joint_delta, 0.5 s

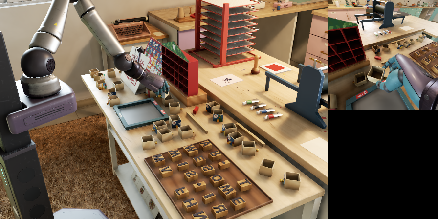R joints -31 54 -47 122 164 26 -75, 546 -102 123, 47 23 -85, 42 -91 -1, 25, tips 15 19 124, 15 73 125, 6 45 63, -10 42 56, -22 41 51. Torso joints 756. Base. Camera -339 -1151 788, 57 66 -49, 75 -66 -3

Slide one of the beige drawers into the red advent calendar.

R379568449382518194772485t500514498i501486497m500500500r500500500l500500500 B500500500
